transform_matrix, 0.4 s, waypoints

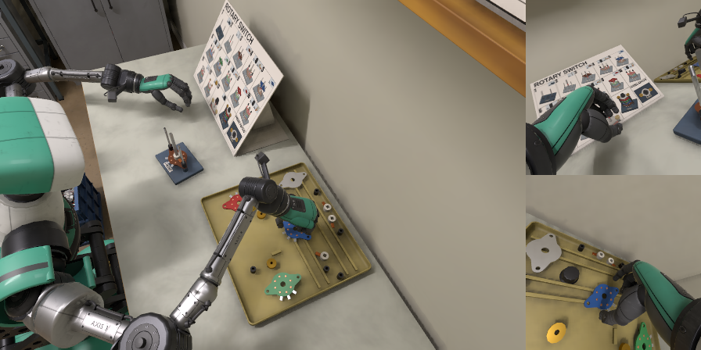R 698 -281 48, 0 -1 -100, 93 -36 0, 45, tips 15 5 124, 15 88 125, 6 44 74, -10 40 66, -22 39 59. L 569 224 78, 50 -43 -75, -75 22 -63, 20, tips 15 -30 124, 21 -64 125, 4 -65 125, -12 -65 122, -27 -67 109. Base. Camera 432 -577 806, 27 51 -82, 89 -45 2
right matrix: 0.355 0.935 -0.002 0.698 0.935 -0.355 -0.007 -0.281 -0.007 0.000 -1.000 0.048; gripper: 0.045; thumb: 0.015 0.005 0.124; index: 0.015 0.088 0.125; middle: 0.006 0.044 0.074; ring: -0.010 0.040 0.066; little: -0.022 0.039 0.059
left matrix: -0.433 -0.747 0.504 0.569 -0.876 0.217 -0.431 0.224 0.213 -0.628 -0.749 0.078; gripper: 0.020; thumb: 0.015 -0.030 0.124; index: 0.021 -0.064 0.125; middle: 0.004 -0.065 0.125; ring: -0.012 -0.065 0.122; little: -0.027 -0.067 0.109
base: 0.000 0.000 0.000

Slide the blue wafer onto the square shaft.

right matrix: 0.355 0.935 -0.001 0.698 0.935 -0.355 -0.008 -0.281 -0.008 0.002 -1.000 0.019; middle: 0.006 0.043 0.073; little: -0.021 0.039 0.059
left matrix: -0.433 -0.747 0.503 0.569 -0.876 0.217 -0.431 0.224 0.213 -0.628 -0.749 0.078; thumb: 0.015 -0.029 0.124; middle: 0.004 -0.064 0.125
